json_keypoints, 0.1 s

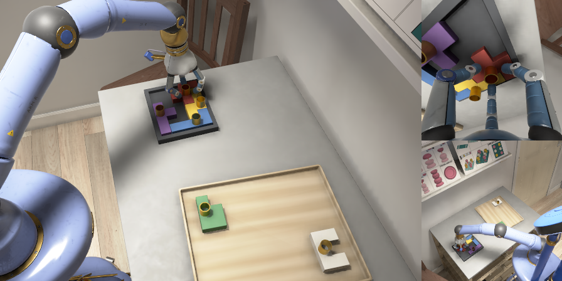R 525 409 46, 11 0 -99, 84 54 9, 42, tips 0 -30 146, 25 14 147, -25 15 147. Base. Camera 393 -410 864, 15 59 -79, 97 -24 1
{"arm": {"points": [511.5, 408.2, 165.4, 498.5, 391.9, 43.2, 550.8, 425.4, 49.1], "thumb": [0.0, -29.9, 146.3], "index": [24.9, 14.4, 146.7], "middle": [-25.0, 14.6, 146.8]}, "base": [0.0, 0.0, 0.000]}

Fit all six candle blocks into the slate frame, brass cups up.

{"arm": {"points": [511.4, 408.4, 174.1, 498.4, 391.9, 51.8, 551.1, 425.7, 57.8], "thumb": [0.0, -29.9, 147.3], "index": [24.3, 13.9, 145.9], "middle": [-24.9, 14.7, 146.8]}}
